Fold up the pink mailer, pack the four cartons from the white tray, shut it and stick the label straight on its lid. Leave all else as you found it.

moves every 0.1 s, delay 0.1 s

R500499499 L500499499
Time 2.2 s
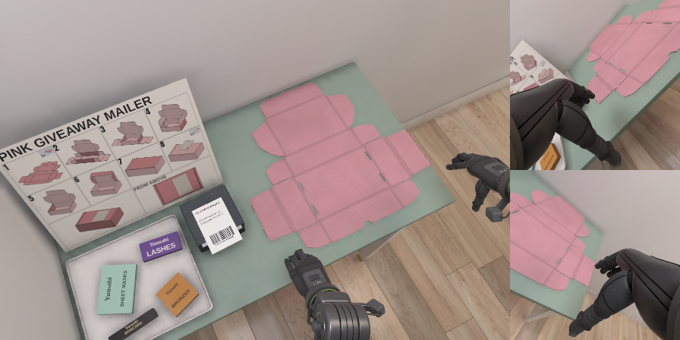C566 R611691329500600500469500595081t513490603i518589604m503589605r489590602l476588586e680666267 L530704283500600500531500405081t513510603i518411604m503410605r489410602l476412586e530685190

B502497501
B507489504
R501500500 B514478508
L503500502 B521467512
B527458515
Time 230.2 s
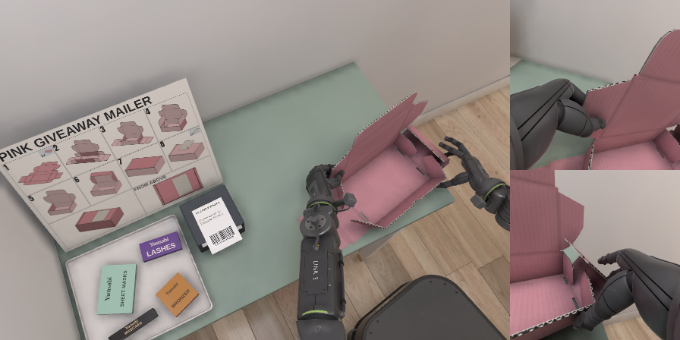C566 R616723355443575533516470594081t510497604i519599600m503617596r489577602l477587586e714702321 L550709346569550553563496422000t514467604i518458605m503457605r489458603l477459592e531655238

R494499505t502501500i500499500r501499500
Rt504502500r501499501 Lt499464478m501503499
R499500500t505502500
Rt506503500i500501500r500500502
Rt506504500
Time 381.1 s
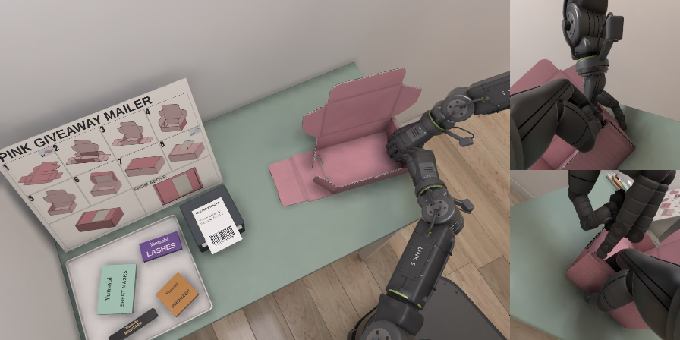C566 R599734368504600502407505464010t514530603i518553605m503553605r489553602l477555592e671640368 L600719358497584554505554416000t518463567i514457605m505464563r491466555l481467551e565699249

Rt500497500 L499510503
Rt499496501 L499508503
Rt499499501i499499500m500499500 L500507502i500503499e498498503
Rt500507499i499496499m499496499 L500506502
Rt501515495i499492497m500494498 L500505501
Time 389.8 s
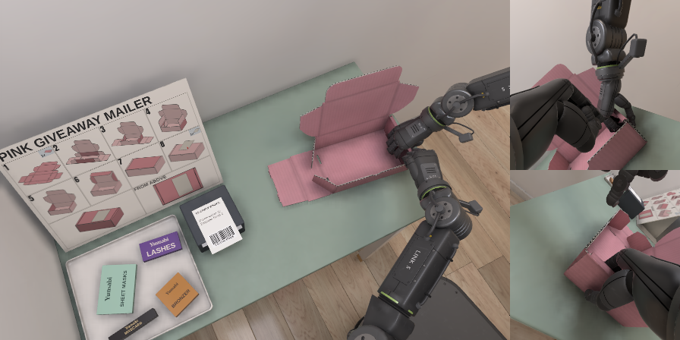C566 R598732370503600501407504464003t513533603i517549605m504549604r489549603l477549591e672639368 L594707349500587549509549413000t518463567i515460605m505464563r491466555l481467551e557694246

Rt504529483i499480491 L455481468492496490500e466468469
Rt503526486i499482492m499492497r500496498 L448485477492496490500e468464472
Rt502523488i499485493m499493497 L442487486491496491500
Rt500520491i496487495m500495498r500498499 L440489490491495491500
Rt498517493i495490496m501496499 L440490490491495490500
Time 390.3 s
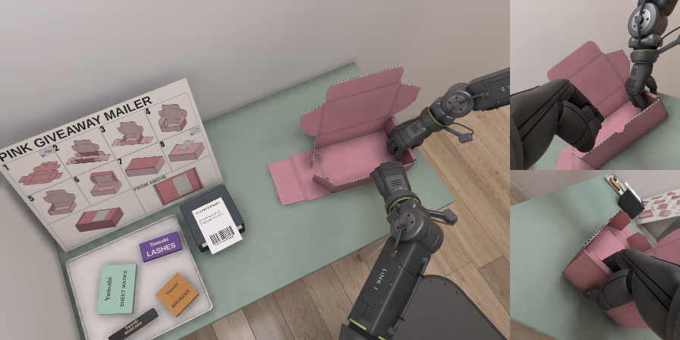C566 R597732370503600501407504464004t515532603i521548605m503548604r490547602l477547591e672639368 L573700338511592538521535409000t518463567i515459605m505464563r491466555l481467551e542680233

Rt499515494i497491496m500497498r500499500 L443490490492496491500
Rt499513495i499490496m500497498 L461493493495497493500
Rt499512496m500497499 L481495496
Rt499514494r500498499
Rt500517493i499488496m500496499
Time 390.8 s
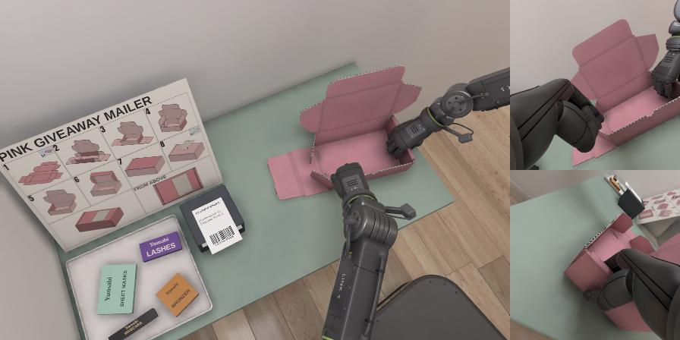C566 R597732369504600502407504464005t514531604i518549605m503548605r489547602l477547591e672639368 L555697335519593531529525408000t518463567i515459605m505464563r491466555l481467551e536668226

Rm500496498 L501500500
Rt499517493i499487495m500495498l500498500
Rt499516494i499488495
hold
R502500500t499514494i499490496m501496498
Rt499513495m501497499r501499500
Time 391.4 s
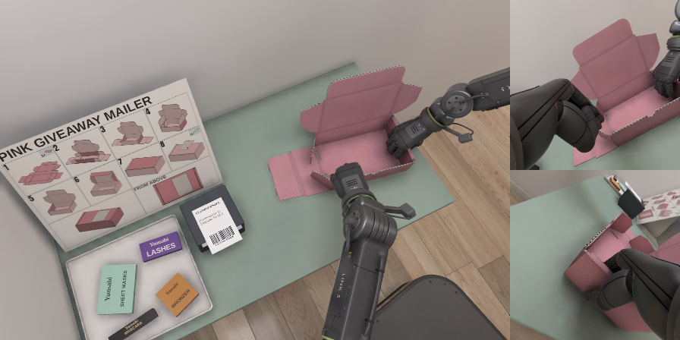C566 R597732369504600502407504464004t514531604i518548605m503548605r489547601l477545591e672639368 L555697335519593531529525408000t518463567i515459605m505464563r491466555l481467551e536668226

Rt499512496i499491497
hold
Rt498512496
Rt499511496i500492497
R501499500500498500500t499510497i500493498m500498499
R501499500500496500500t499509497i500494498
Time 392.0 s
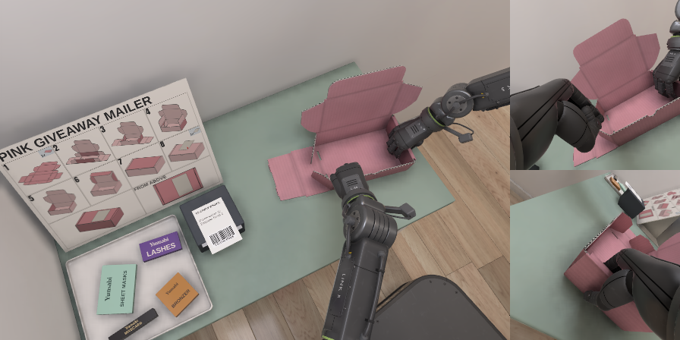C566 R598733370504600502407504464005t513530604i517548605m504548605r490547602l477545591e672639368 L555697335519593531529525408000t518463567i515459605m505464563r491466555l481467551e536668226

R501499501500494500500t499508497r499500500
R502499502500492501500t499507497
R502499502500490501500t498507498i500494498
R502499501500489500500t499508497m500499499r500499500
R501499502500488500500t499511496i500492497m500498499
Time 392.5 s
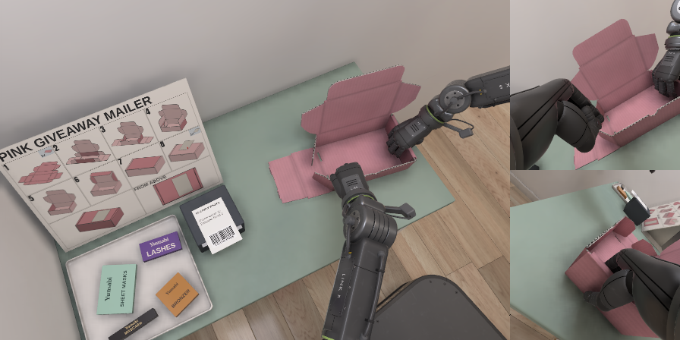C566 R598732371503600502411503454006t513530604i517549606m503547605r489547602l477545591e673642368 L555697335519593531529525408000t518463567i515459605m505464563r491466555l481467551e536668226

R501500502500488500500
R501500502500489500500t499511496r500499500
R501500502500489500500t499512496r500498499
R501500501500490500500i500491497
R501499501500491500500
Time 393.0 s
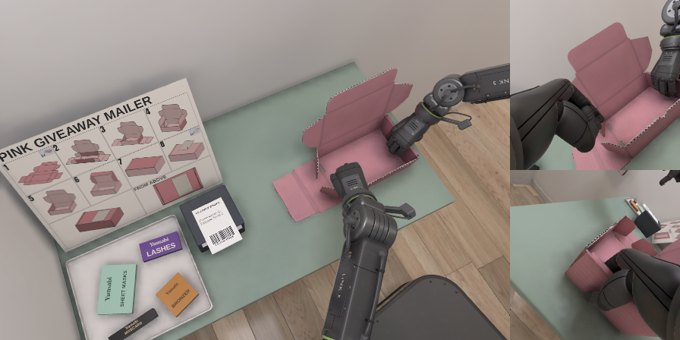C566 R598733372503600502421503439005t513530604i517549605m503548604r489545602l477545591e672646367 L555697335519593531529525408000t518463567i515459605m505464563r491466555l481467551e536668226

R501499500500494500500
hold
hold
R501499500500499500500t499510497i500492497r501500500
hold
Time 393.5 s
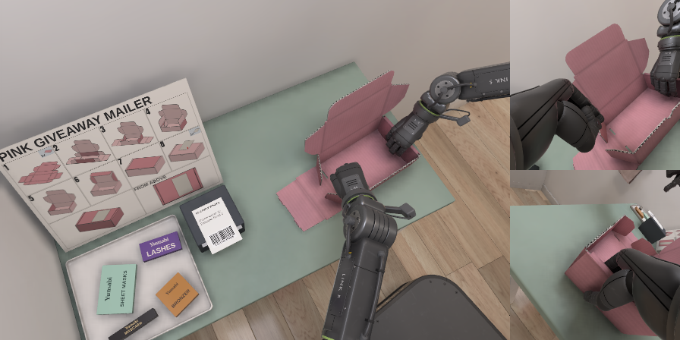C566 R598733372503600502425503434005t513530604i518549606m503548604r489545602l477545591e670647367 L555697335519593531529525408000t518463567i515459605m505464563r491466555l481467551e536668226

hold
Rt499509497i499493497m500499500
R499498499500503500500t499505499i500497499
R497495500500508500500t500501500i500501500m500499500
R497494500500509500500t500499500m500501500r500501500l500501500
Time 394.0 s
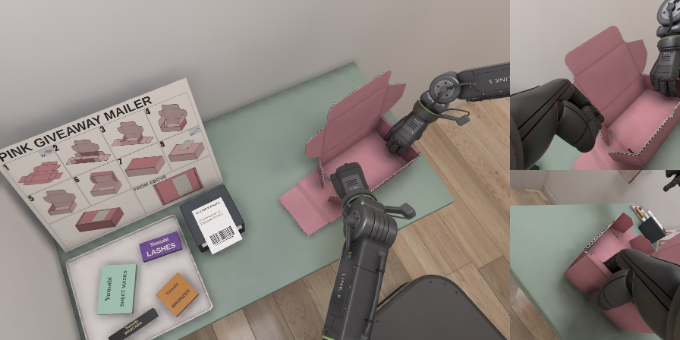C566 R598732372503600502424503435006t513529605i518548605m503548605r490546602l477545591e670647367 L555697335519593531529525408000t518463567i515459605m505464563r491466555l481467551e536668226

R498495500t500499499i500502500m500502499r500502500l500502500
R499490499500503501500t500498499i500502500m500503499r500502500l500503500
R499477500500503502500t500498500i500503500m500503500r500503500l500503500
R499465499499504502500t500492500i500509500m500508501r500509500l500509500
R499459499498504502500t500487500i500513500m500513501r500513500l500518500
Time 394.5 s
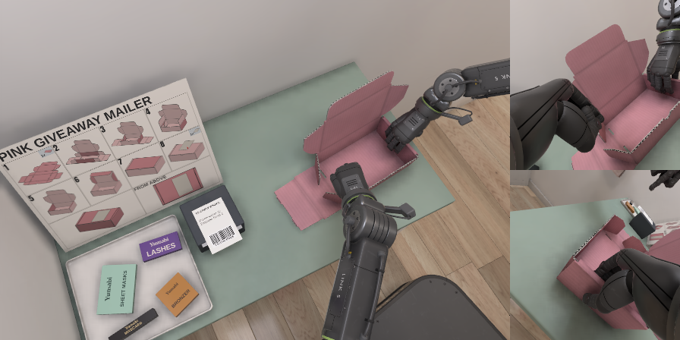C566 R596728372502600502419503441012t513527604i518551605m503551604r490549602l477548591e672643368 L555697335519593531529525408000t518463567i515459605m505464563r491466555l481467551e536668226

R491462500498505502500t500485500i500515500m500515500r500517500l500516501
R476471501498506501500t500490500m500511500r500511500l500512500
R464484497498507500500r500507500l500507500
R459496487498507500500
R463509481498507500500
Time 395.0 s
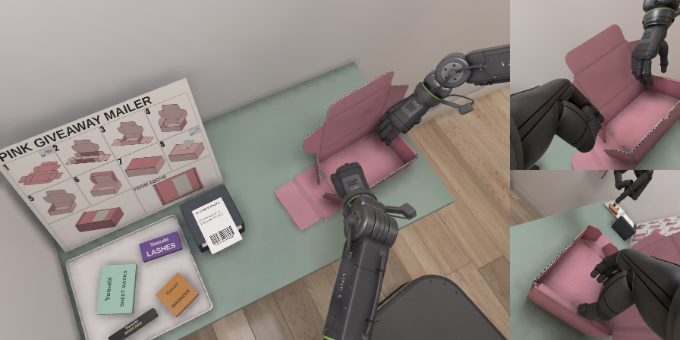C566 R587714372500600499414500449045t512511604i518568605m503568605r490568602l477569592e670635367 L555697335519593531529525408000t518463567i515459605m505464563r491466555l481467551e536668226

R470522481498507500500
R480534485498507500500
R490542491498507500500
R497540494498506500500
R501530497
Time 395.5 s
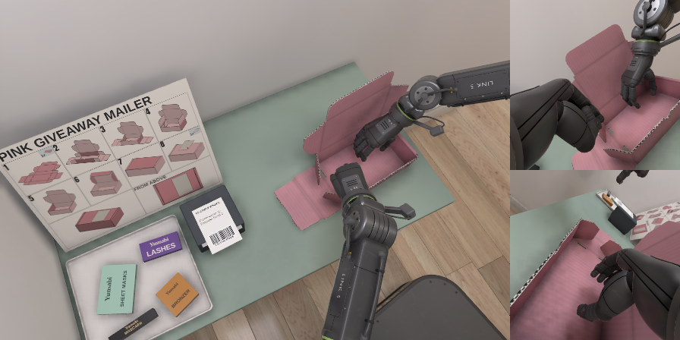C566 R576726366501600495409499458046t513510604i518569605m503568605r490569602l477570592e658643363 L555697335519593531529525408000t518463567i515459605m505464563r491466555l481467551e536668226

R502521498
R503516499
R502512500
R502507500
hold
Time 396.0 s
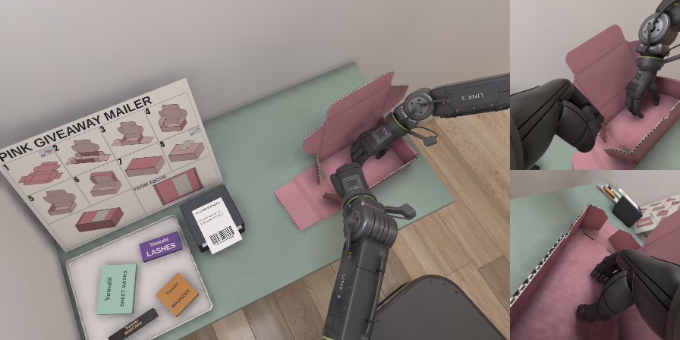C566 R577734365501600494408498460046t513510604i518569605m503568605r490569602l477570592e656651361 L555697334519593531529525408000t518463567i515459605m505464563r491466555l481467551e536668226

hold
hold
Rm500500501
Lt499500502i499496501
Rt499500501 Lt498504518i498478503m500497509r500500505l500500501
Lt497521533i499454498m498477529r499492525l500500514
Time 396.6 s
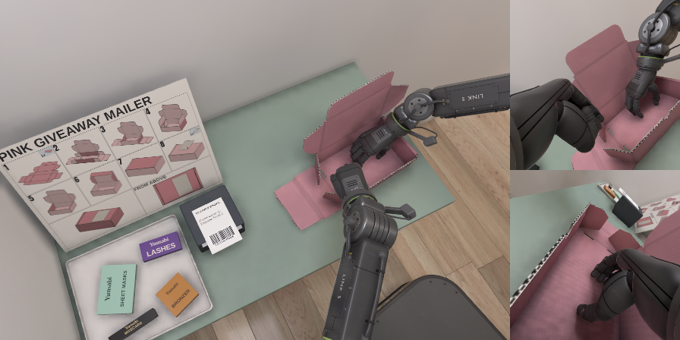C566 R577734365501600494408498460046t513510604i518569605m504568605r490569602l477570592e656651360 L555697334519593531529525408000t517463569i514457605m505464563r491466555l481467551e536668226

Lt497547530i502443488m498445532r498460541l497483533
Lt495562504i505456484m499433516r498436530l494448531
Lt498545492m500453500r500438507l492430504
Lt499524487i502489492m501478494l496449488
Rm499501501 Lm500491495r500485493l500478486
